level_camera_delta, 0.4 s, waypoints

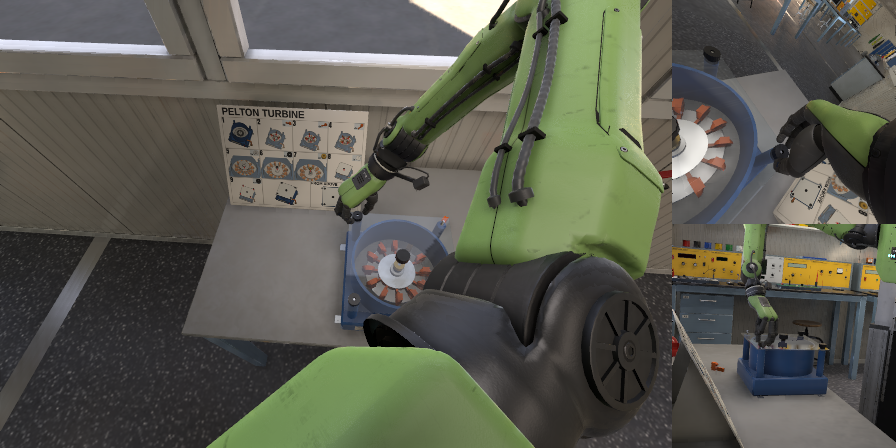R 54 577 399, 8 99 9, -94 10 -33, 25, tips 13 28 124, 24 68 126, 5 68 126, -10 43 55. Base. Head -37 57. Camera 757, 0 84 54, 100 0 0

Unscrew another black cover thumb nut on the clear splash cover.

R499500500500500500514t501492500i500507500m501506499r500497510 B500500500
